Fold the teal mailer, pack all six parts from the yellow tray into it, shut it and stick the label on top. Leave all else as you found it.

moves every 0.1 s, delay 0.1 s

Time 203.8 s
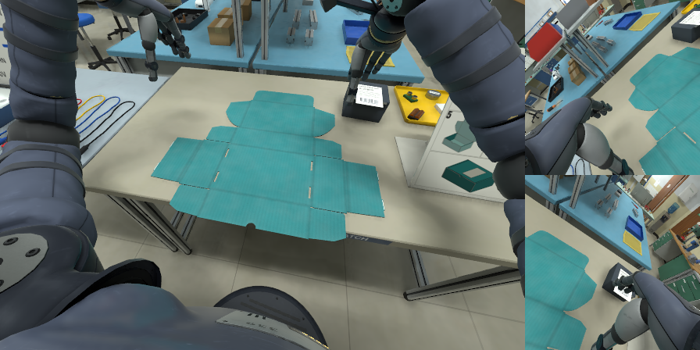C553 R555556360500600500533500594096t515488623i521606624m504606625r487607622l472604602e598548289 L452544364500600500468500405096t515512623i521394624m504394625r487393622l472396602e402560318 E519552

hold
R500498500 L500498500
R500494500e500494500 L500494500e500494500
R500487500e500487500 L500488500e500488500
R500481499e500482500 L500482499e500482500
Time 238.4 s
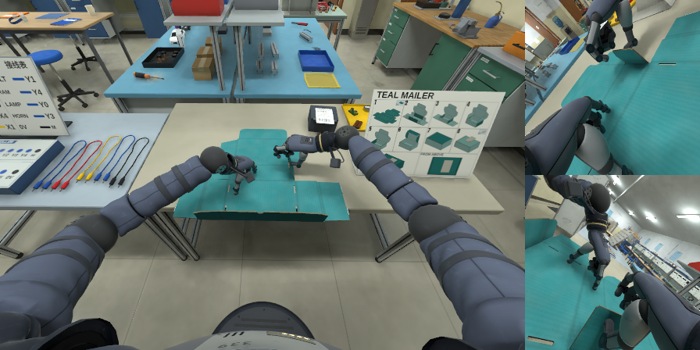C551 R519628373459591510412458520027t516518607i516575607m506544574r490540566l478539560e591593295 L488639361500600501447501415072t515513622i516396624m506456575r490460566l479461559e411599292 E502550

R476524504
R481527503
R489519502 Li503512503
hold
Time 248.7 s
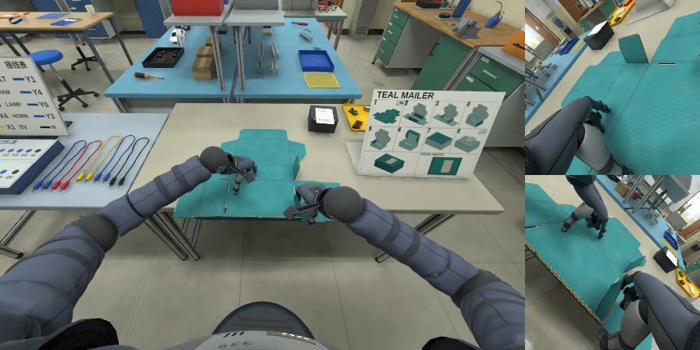C551 R537627326500600501469500595044t515506620i515587621m506544575r490540566l478539560e615600266 L488639361500600501447501415071t515513622i515397624m506456575r490460566l479461559e411599292 E502550

R534476505501466502500
R537489505502466503500
R540501506502467504500
R538507505505471508500
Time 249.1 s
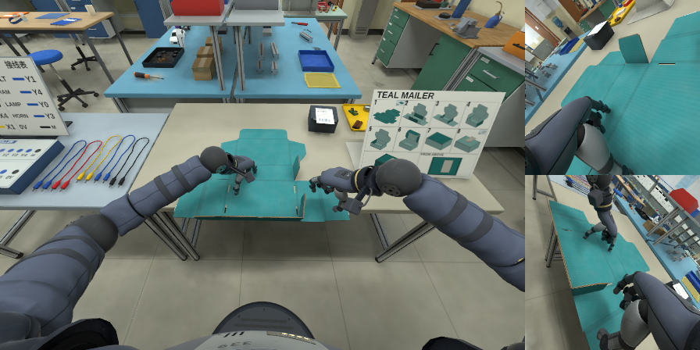C551 R552618328498600503428496569044t515506620i515587621m506544575r490540566l478539560e630583257 L488639361500600501447501415071t515513622i515397624m506456575r490460566l479461559e411599292 E502550

R535509505508477513500
R531511503511483518500
R526514501513491525500
R523517500515497530500
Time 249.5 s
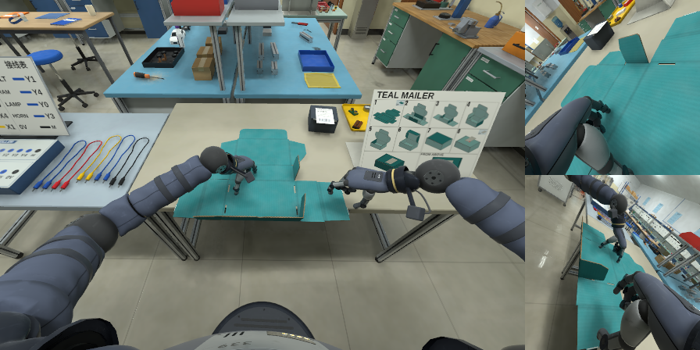C551 R565621329474596513414471542044t515506620i515587621m506544575r490540566l478539560e636578244 L488639361500600501447501415071t515513622i515397624m506456575r490460566l479461559e411599292 E502550

R522519501515500532500
R520518500514501529500
R511511500508501517500
R502505501502500506500
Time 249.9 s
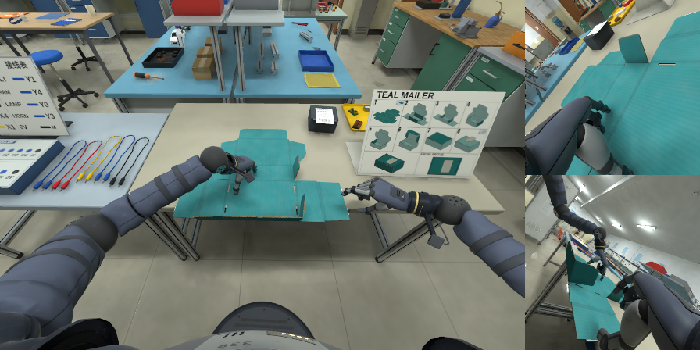C551 R573627329438572531435431532044t515506620i515587621m506544575r490540566l478539560e628593234 L488639361500600501447501415071t515513622i515397624m506456575r490460566l479461559e411599292 E502550

R498502502500499501500
hold
hold
hold
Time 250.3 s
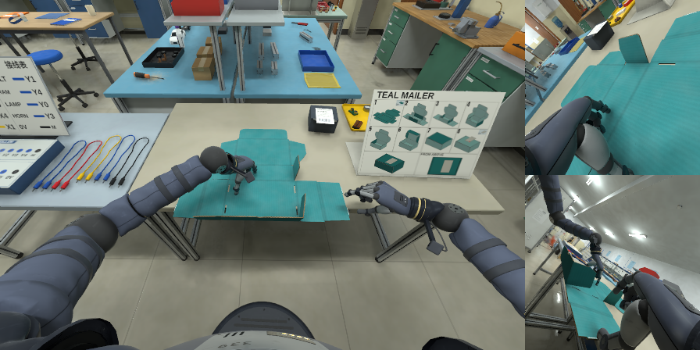C551 R573627329437571532436429531044t515506620i515587621m506544575r490540566l478539560e628594234 L488639361500600501447501415071t515513622i515397624m506456575r490460566l479461559e411599292 E502550

hold
R499502502
hold
R499502502
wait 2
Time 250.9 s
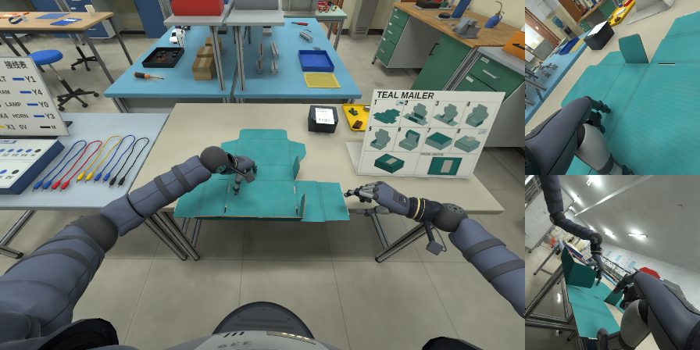C551 R572627329437571531436429531044t515506620i515587621m506544575r490540566l478539560e628594234 L488639361500600501447501415071t515513622i515397624m506456575r490460566l479461559e411599292 E502550

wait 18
R499515501
R498528501
R494530502500500502500
R489522503501500503500
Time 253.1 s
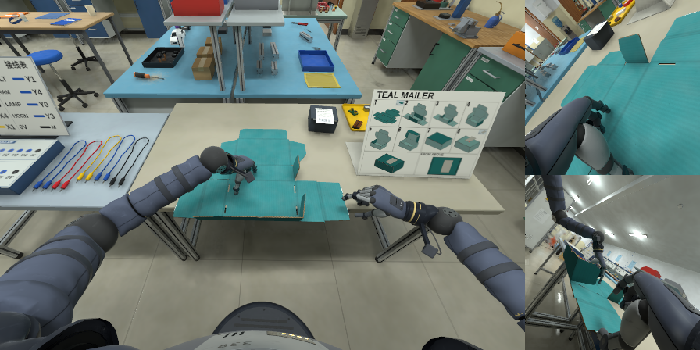C551 R572634329436570532437429531044t515506620i515587621m506544575r490540566l478539560e624600235 L488639361500600501447501415071t515513622i515397624m506456575r490460566l479461559e411599292 E502550

R483510503502499504500 Li502512503
R479498503502499504500
R483484505500497500500
R489473507497494495500e515481514
